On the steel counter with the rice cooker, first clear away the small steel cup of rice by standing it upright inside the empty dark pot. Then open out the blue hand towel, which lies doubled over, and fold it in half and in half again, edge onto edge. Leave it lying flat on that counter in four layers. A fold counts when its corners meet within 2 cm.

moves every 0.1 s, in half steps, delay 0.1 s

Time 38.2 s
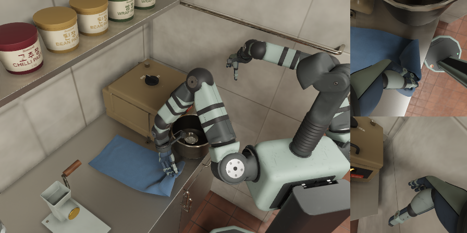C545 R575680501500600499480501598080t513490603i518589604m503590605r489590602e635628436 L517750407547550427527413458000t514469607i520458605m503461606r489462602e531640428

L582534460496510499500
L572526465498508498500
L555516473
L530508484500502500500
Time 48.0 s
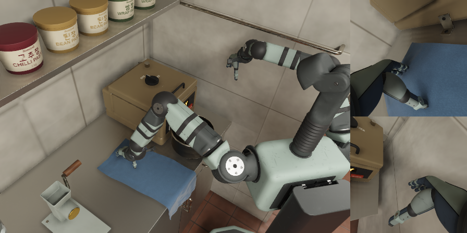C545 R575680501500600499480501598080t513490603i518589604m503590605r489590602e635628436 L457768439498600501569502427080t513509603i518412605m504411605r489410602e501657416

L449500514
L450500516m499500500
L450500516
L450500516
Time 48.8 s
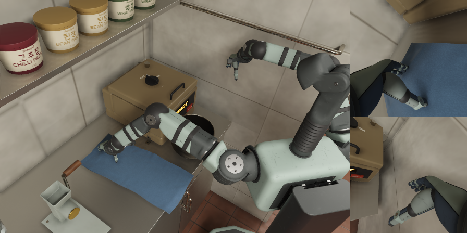C545 R575680501500600499480501598080t513490603i518589604m503590605r489590602e635628436 L435768446498600501568502427080t513507603i518413605m503411605r489410602e495667412

hold
Li500496499m500499501
hold
Li500496499
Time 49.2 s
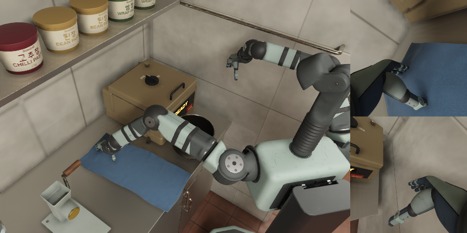C545 R575680501500600499480501598080t513490603i518589604m503590605r489590602e635628436 L433768447498600501569502427080t513507603i518410604m503410605r489410602e494669412

Li500499500
Li500501500m500501500
hold
Li500501500
hold
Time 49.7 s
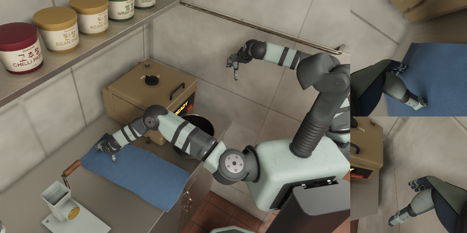C545 R575680501500600499480501598080t513490603i518589604m503590605r489590602e635628436 L433768447498600501569502427080t513507603i518411604m503410605r489410602e494669412

Lm500501500
hold
hold
hold
hold
Lm500502500
hold
hold
hold
hold
Lm500501501
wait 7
Lm500501500
Lm501500500
Lm501500500
Lm501500500
Lm499500500
hold
hold
hold
hold
hold
hold
Lm501500500
hold
hold
hold
hold
Lm500501500
hold
hold
R500508484500490502500t500502501i500498501m500497500r500497500 L504478501
R499514472502482502500t500506501i500494501m500494500r500494500 L504458501m500501501
R503508475502486502500t500509501i500491501m500491500r500491500e522500511 L504464501t500502501m500500501
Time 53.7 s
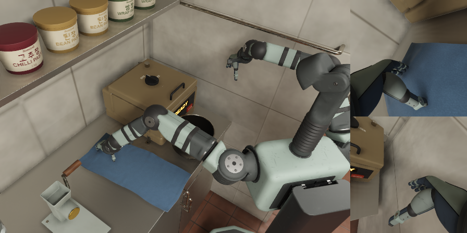C545 R574681499500600499476501597080t513491604i518588605m503588605r489588602e638627436 L433765447498600501569502427080t513507603i518411604m504411605r489410602e495665412

Rt500511500i500490500m500489500r500490500e508512517 L504484500t500504500
R501502494500496500500t500511500i500490500m500489500r500489500 L502496502t500494502i500507502m500501500r500502500
R497514478500484500500t500511500i500490500m500489500r500489500 L499492520502496500500t500487501i500510501m500505499r500505500
R495522456502470502500t500511500i500489500m500489500r500489500 L497486539502492500500t499484501i500512501m500508499r500508500
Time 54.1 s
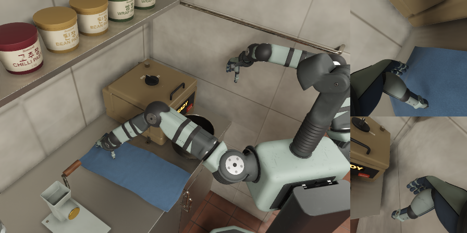C545 R574682497499600500471500596062t513502604i518576605m503577605r490577602e640628438 L433762447498600501569502427080t513508604i518412604m504411606r489411602e495664412

R497526446504464503500t500511500i500489500m500489500r500489500 L498486549500490500500t499488500i500511500m500510500r500510500
R499526442502464504500t500505500i500498500m500499500r500495500 L500490552500490500500t500490500i500511500m500511500r500511500
R497528444502464504500t501518497i500491499m500495499r500495500 L498496551500490500500t500490500i500511500m500511500r500511500
R493528446502464504500t500499500i500497500m500498500r500498500 L495498553502492502500t500494500i500511500m500511500r500511500
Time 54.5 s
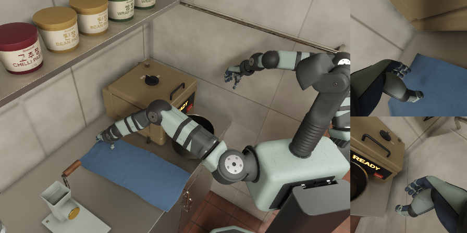C545 R573687487498600502449497586038t513514604i518565605m503565605r490565602e650627440 L432760457499600501573502432054t512492605i518427605m504422605r489422602e497666415

R493528444502462504500t500501500m500495500r500498500e533514522 L495500553502492502500t500495500i500505500m500511500r500511500
R495528444502462504500t500509498i500493499m500496499r500499500 L496498549500490500500t500501500i500501500m500504500r500505500
R495530444504462503500t500499500i500501500m500499500 L498500547500490500500t501489498i500505499r500505500
R495530446504464501500i500501500 L499504538500492502500t500501500i500502500m500501500r500501500
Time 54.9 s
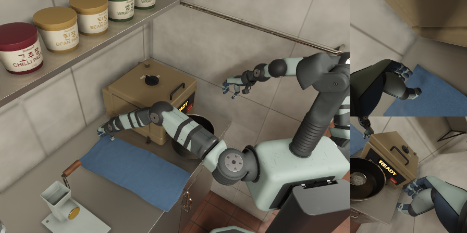C545 R571694475494600503427493568029t513519604i518560605m503562605r490563602e658629444 L431760469499600502578502437037t513485605i518436605m504434605r489434602e499672420

R491532445504464501500 L499512522t500500499i500501500m500503500r500503500
R485534443504464501500 L501518508t501487497i500508499m500507499
R481538442506464501500i500501500 L502512498t500501500i500500501m500501500
R476542440506462501500 L502502498t500502501i500499500m499500500
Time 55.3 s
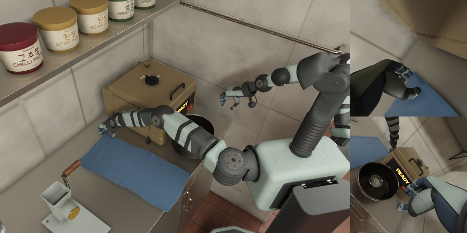C545 R568701464492600505412490546031t513517604i518561605m503562605r490562602e660632446 L431763475498600501580502440030t513481604i518440605m504436605r489437602e500679422

R472544441508464501500 Lm500500501
R467548442510464499500 Li500498500
R463552442510464499500e448530519
R461554442510466499500e444534517 Lm500501500
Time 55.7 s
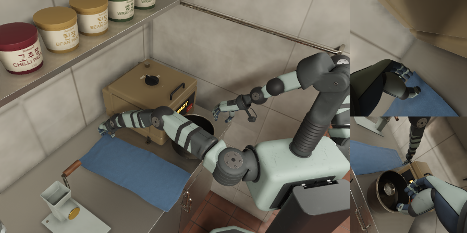C545 R561711452490599509402489519032t513517604i518562605m503562605r490562602e653635450 L431764475498600502580503440031t513482604i518439605m504437606r489437602e500679422

R460554440512466499500e439534510
R462552440512464499500
R462552440512464499500
R460554440512466499500e436544504
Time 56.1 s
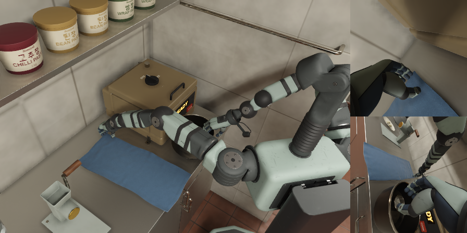C545 R551724438488598515401490488032t513517604i518562605m503562605r490562602e637644452 L430764475498600502580503440032t513483605i518438605m504438606r489437602e500679422

R456562439510466499500e430554503
R452568441510466499500e425556493 L504498498
R447576448510472501500e424564487
R446582456508480501500e433588492
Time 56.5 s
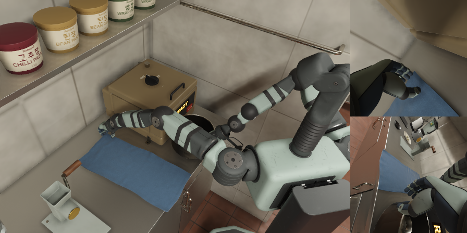C545 R540738426485597519407493463032t513517604i518562605m503562605r490562602e621655450 L430764475498600502580503440032t513483605i518438605m504438606r489437602e500679422

R447586466504488500500e448610500
R449584476e457620497
R458572483e473620497 Le502508500
R470554488e492616497
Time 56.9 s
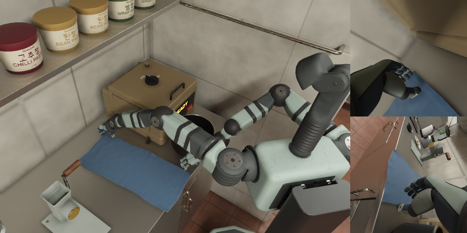C545 R529755421484597521410495456032t513517604i518562605m503562605r490562602e613674450 L430764475498600502580503440032t513483605i518438605m504438606r489437602e500679422

R485530494e500574498
Re500524498
hold
hold
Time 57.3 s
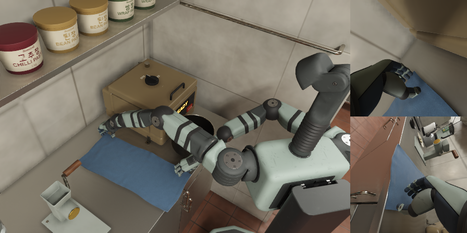C545 R525762420484597520410494456032t513517604i518562605m503562605r490562602e612689450 L430764475498600502580503440032t513483605i518438605m504438606r489437602e500679422

R502498498
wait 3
R504498498
R506496497 L506496497
hold
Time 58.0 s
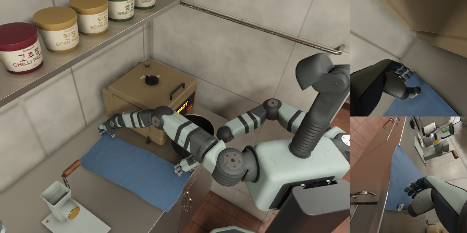C545 R525762419484597521410494456032t513517604i518562605m503562605r490562602e612689450 L430764475498600502580503440032t513483605i518438605m504438606r489437602e500679422

hold
hold
hold
R502502498 L502500498
R502508498 L502504498
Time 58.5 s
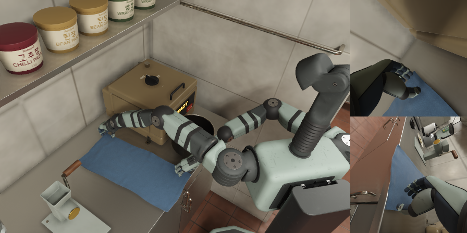C545 R525762419484597521410494456032t513517604i518562605m503562605r490562602e612689450 L431764475498600502580503440032t513483605i518438605m504438606r489437602e500679422

R504510498 L504508498
R504510498 L504508498
R502508498 L504508498
R502508498e500512498 L504506498
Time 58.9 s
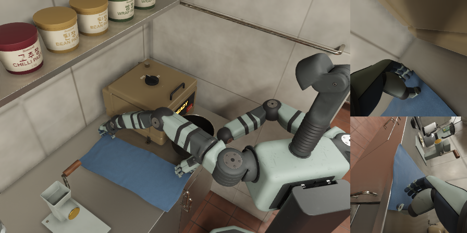C545 R525764419484597521410494456032t513517604i518562605m503562605r490562602e612690450 L430766475498600501580503440032t513483605i518438605m504438606r489437602e500681422

R504508498e500514498 L504506498
R504508500e500512498 L504508498
R502498500e498500498 L504496498
Re498498498
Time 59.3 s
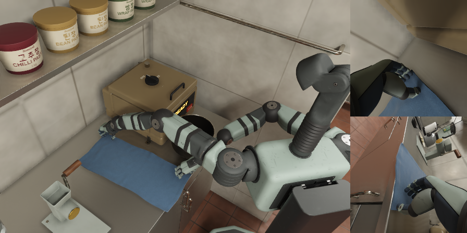C545 R525766419484597520410494456032t513517604i518562605m503562605r490562602e612692449 L431767475498600502580503440032t513483604i518438605m504438605r489437602e500683422

Lt500501500
hold
hold
hold
hold
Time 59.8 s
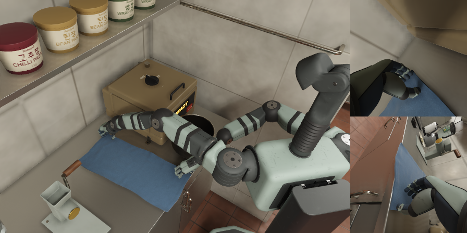C545 R525766419484597521410494456032t513517604i518562605m503562605r490562602e612692449 L431767475498600502580503440032t513483604i518438605m504438606r489437602e500682422

R502502498
R502506498
R504508498
R504508500
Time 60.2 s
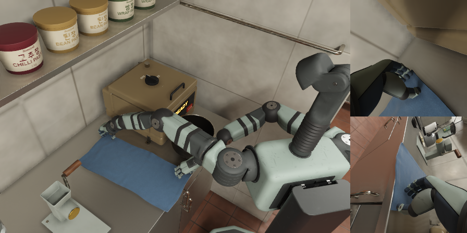C545 R525767419484597520410494456032t513517604i518562605m503562605r490562602e612692449 L431767475498600502580503440032t513483604i518438605m504438606r489437602e500682422

R502510500e500514498
R502510500e502518498
R504496500t500500501e498498498
Rt501500501
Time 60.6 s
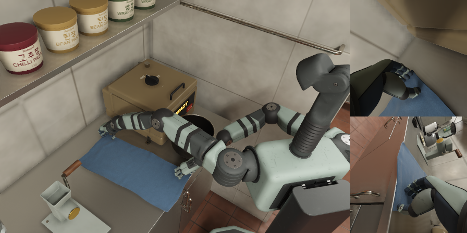C545 R525767419484596521410494456032t512517604i518562605m503562605r490562602e612693449 L431767475498600502580503440032t513483604i518438605m504438606r489437602e500682422

hold
hold
hold
hold
Rt501503500i500498500m500497500r500497500 L506496497t500497500i500503500m500503500r500503500
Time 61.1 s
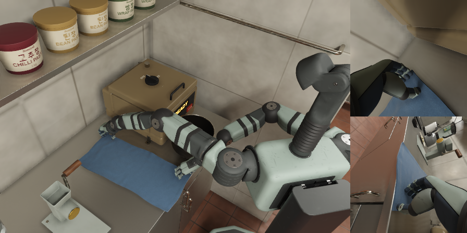C545 R525767419484597521410494456032t512517605i518562605m503562605r490562602e612693449 L431767475498600502580503440032t513483604i518438605m504438606r489437602e500682422

Rt500506500i500495500m500495500r500495500 L509496495t500495500i500506500m500506500r500505500
Rr500495500 L511498495r500505500
Rt500505500i500495500m500495500r500495500 L509496495t500496500i500506500m500506500r500505500
Rt500505500i500495500m500495500r500495500 L509496495t500496500i500506500m500506500r500505500
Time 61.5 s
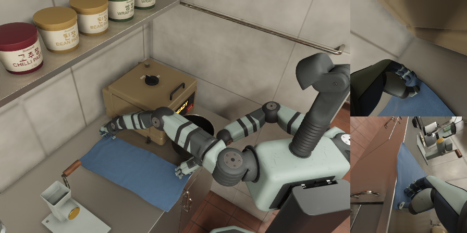C545 R525767419484597521410494456023t512522605i518558605m503557605r490558602e612693449 L432767474498600502580503440022t513479604i518444606m504444606r489442602e500681422

Rt500505500i500495500m500495500r500495500 L509498495t500496500i500506500m500506500r500505500
Rt500505500i500495500m500495500r500495500 L509498495t500496500i500506500m500506500r500505500
Rt501505500i500495500m500495500r500495500 L509498495t500496500i500506500m500506500r500505500
Rt501505500i500495500m500495500r500495500 L509498495t500496500i500506500m500506500r500505500
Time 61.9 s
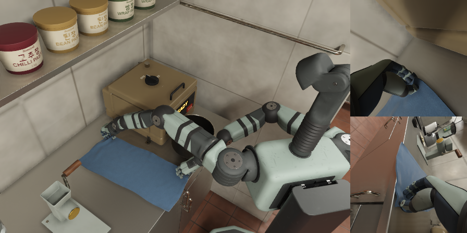C545 R525767419484597521410494456012t512527605i518553605m503551605r490552602e612693449 L433767474498600502580503440011t513474604i518451606m504451606r489448602e501679423

Rt500505500i500494500m500495500r500494500 L509498495t500495500i500507499m500506499r500505500
Rt500506500i500494500m500495500r500494500 L509498495t500495500i500507499m500507499r500505500
Rt500506500i500494500m500495500r500494500 L509498495t500494500i500507499m500507499r500505500
Rt500506500i500493499m500495500r500494500 Lt500498499i500506498m500508498r500506500
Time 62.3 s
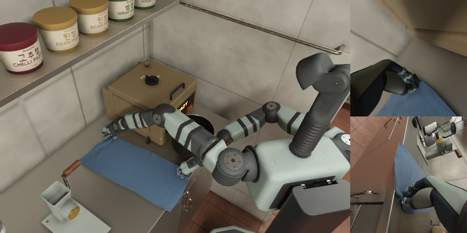C545 R525767419484596520410494456001t512533605i518547606m503545606r490544603e612693449 L434767473498600502580503440004t513473605i518456606m503455607r489455602e502677423

Rt500508499i500492498m500494500r500494500 Lt500493498i499504499m500504498r500507500
Ri500491497m500494499 Lt501485495i499508497m501505496
Rt501513496i499491497m500497498 Lt501479493i498511496m501506496
Rt502519493i498487495m500496497 Lt501478492i499512495m501507496
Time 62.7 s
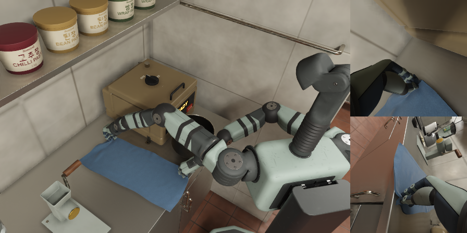C545 R525767419484597520410494456000t512533606i519545606m503540606r489538603e612693449 L435767473498600502580503440002t513472605i518457606m503457606r489461603e502677423

Rt503525491i498484494m501495498
Rm501495498
Lt501479492m500508496
R500500498 L502498498
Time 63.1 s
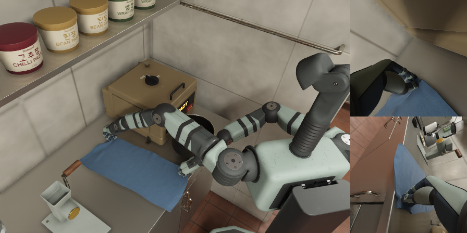C545 R525767419484597521410494456000t511537605i514542605m504540606r490538603e612693449 L435767473498600502580503440001t514471605i521458605m504456606r489462603e502677423

hold
R502500500
hold
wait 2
R502488498500498500500t503518494i502489496m500498498r500502500
